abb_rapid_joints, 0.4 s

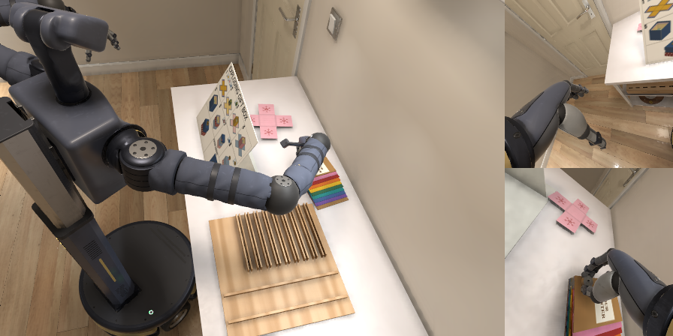R joints 84 62 -102 78 113 -40 -37, 601 -368 58, 0 0 -100, 77 64 0, 16, tips 12 30 124, 24 57 125, 7 64 125, -10 43 56, -22 42 51. L joints 60 124 -41 142 101 -58 30, 317 374 282, 0 0 -100, -100 0 0, 96, tips 15 12 123, 21 -106 124, 4 -106 125, -13 -107 122, -28 -104 102. Torso joints 664. Base. Camera -168 -729 1002, 50 38 -78, 66 -75 6
T_ROB_R: MoveAbsJ [84.3,62.3,-101.8,78.0,112.9,-40.4,-36.6], vmax, fine, tool0;
T_ROB_R: g_MoveTo 15.9;
T_ROB_R: Set_thumb [12.3,29.6,124.2];
T_ROB_R: Set_index [24.2,56.8,125.2];
T_ROB_R: Set_middle [7.2,64.2,125.4];
T_ROB_R: Set_ring [-10.4,43.0,55.9];
T_ROB_R: Set_little [-22.3,41.9,51.3];
T_ROB_L: MoveAbsJ [60.5,124.3,-41.4,142.3,100.6,-57.8,30.2], vmax, fine, tool0;
T_ROB_L: g_MoveTo 96.0;
T_ROB_L: Set_thumb [15.0,12.0,123.1];
T_ROB_L: Set_index [21.1,-105.6,124.2];
T_ROB_L: Set_middle [4.0,-106.2,125.3];
T_ROB_L: Set_ring [-12.6,-106.9,121.5];
T_ROB_L: Set_little [-28.1,-104.4,102.2];
Set_torso [663.7];
Set_base [0.0,0.0,0.0];

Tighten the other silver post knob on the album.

T_ROB_R: MoveAbsJ [84.3,62.2,-101.4,77.6,113.2,-41.1,-37.4], vmax, fine, tool0;
T_ROB_R: g_MoveTo 30.6;
T_ROB_R: Set_thumb [13.0,21.8,124.4];
T_ROB_R: Set_index [25.4,69.5,125.3];
T_ROB_R: Set_middle [7.8,73.7,125.5];
T_ROB_R: Set_ring [-10.4,42.0,57.9];
T_ROB_R: Set_little [-21.9,41.9,51.4];
